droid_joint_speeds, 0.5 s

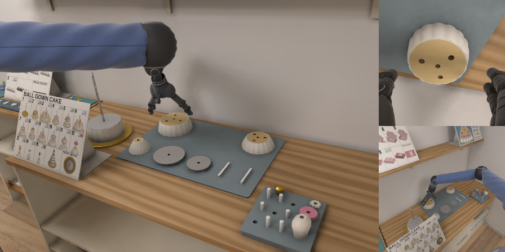R joints 78 40 -97 82 -54 -17 25, 955 -260 105, 36 9 -93, -22 98 1, 152, tips 0 -92 176, 15 91 177, -15 91 178. Torso joints 912. Base. Camera -149 -1113 788, 72 49 -49, 52 -85 -10

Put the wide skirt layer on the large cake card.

[-0.03, -0.02, 0.00, -0.07, 0.04, 0.01, -0.04, 0.00, 0.000, 0.000, 0.000, 0.000, 0.000, 0.000, 0.000, 0.000, 0.000, 0.000, 0.000, 0.000, 0.000]
